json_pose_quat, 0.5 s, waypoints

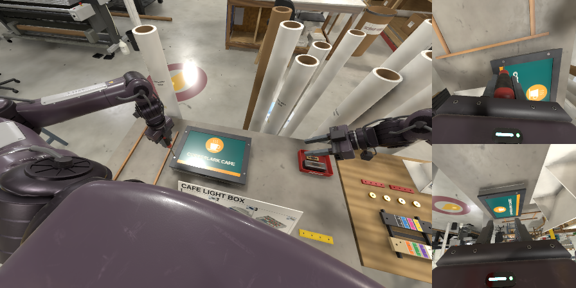R 517 -185 1176, -6 70 -71, -100 -8 1, 47. L 367 375 1093, 0 0 -100, 99 -11 0, 29. Base. Head 23 57. Camera 120 28 1643, 50 21 -84, 39 -92 0
{"right": {"position": [0.517, -0.185, 1.176], "rotation": [0.258, -0.678, 0.628, 0.283], "gripper": 0.047}, "left": {"position": [0.367, 0.375, 1.093], "rotation": [0.001, 0.745, 0.667, 0.002], "gripper": 0.029}, "base": [0.000, 0.000, 0.000], "head": [0.399, 0.999]}

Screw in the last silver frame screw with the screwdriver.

{"left": {"position": [0.366, 0.377, 1.094], "rotation": [-0.001, 0.316, 0.949, 0.001], "gripper": 0.000}}
